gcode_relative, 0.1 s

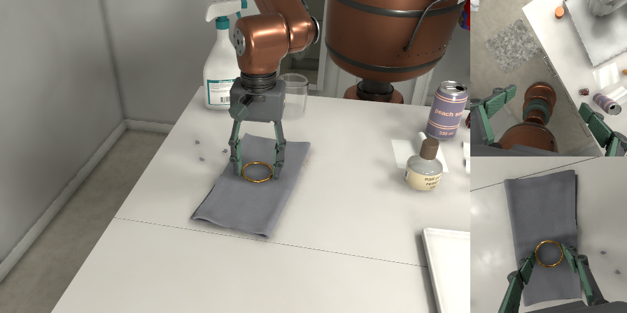R 371 -756 30, 1 -1 -100, -68 -73 0, 66. L 510 -1 273, 0 0 -100, 0 -100 0, 138. Camera 970 -1164 571, -70 42 -58, 52 85 -2

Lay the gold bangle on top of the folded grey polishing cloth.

T1 G91 G1 X0.1 Y0.0 Z0.0 A0.0 B0.0 C0.0 S56.0
